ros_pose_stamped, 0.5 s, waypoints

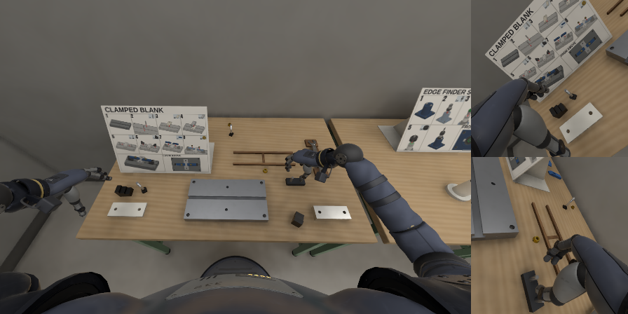R 481 -249 93, 0 0 -100, 72 69 0, 44, tips 15 16 124, 24 73 125, 6 77 125, -10 40 66, -21 39 60. L 350 430 193, 0 0 -100, -98 18 0, 96, tips 15 12 123, 21 -106 124, 4 -106 125, -13 -107 122, -28 -104 102. Base. Camera 124 -1 683, 59 -1 -80, -1 -100 0
right_pose: {position: {x: 0.4808, y: -0.2490, z: 0.0925}, orientation: {x: -0.393, y: -0.919, z: -0.002, w: 0.001}}
right_gripper: {position: 0.0437}
right_thumb: {thumb_x: 0.0151, thumb_y: 0.0165, thumb_z: 0.1244}
right_index: {index_x: 0.0239, index_y: 0.0732, index_z: 0.1255}
right_middle: {middle_x: 0.0058, middle_y: 0.0773, middle_z: 0.1254}
right_ring: {ring_x: -0.0097, ring_y: 0.0397, ring_z: 0.0661}
right_little: {little_x: -0.0209, little_y: 0.0391, little_z: 0.0600}
left_pose: {position: {x: 0.3496, y: 0.4298, z: 0.1926}, orientation: {x: 0.642, y: -0.767, z: -0.001, w: 0.001}}
left_gripper: {position: 0.0960}
left_thumb: {thumb_x: 0.0150, thumb_y: 0.0120, thumb_z: 0.1231}
left_index: {index_x: 0.0211, index_y: -0.1057, index_z: 0.1242}
left_middle: {middle_x: 0.0040, middle_y: -0.1062, middle_z: 0.1253}
left_ring: {ring_x: -0.0125, ring_y: -0.1069, ring_z: 0.1216}
left_little: {little_x: -0.0281, little_y: -0.1044, little_z: 0.1022}
base: {forward: 0.0000, left: 0.0000, turn_left: 0.000}

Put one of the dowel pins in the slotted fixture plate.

right_pose: {position: {x: 0.4808, y: -0.2490, z: 0.0930}, orientation: {x: -0.394, y: -0.919, z: -0.002, w: 0.001}}
right_gripper: {position: 0.0236}
right_thumb: {thumb_x: 0.0151, thumb_y: 0.0258, thumb_z: 0.1239}
right_index: {index_x: 0.0239, index_y: 0.0668, index_z: 0.1250}
right_middle: {middle_x: 0.0059, middle_y: 0.0669, middle_z: 0.1250}
right_ring: {ring_x: -0.0097, ring_y: 0.0398, ring_z: 0.0658}
right_little: {little_x: -0.0209, little_y: 0.0391, little_z: 0.0590}
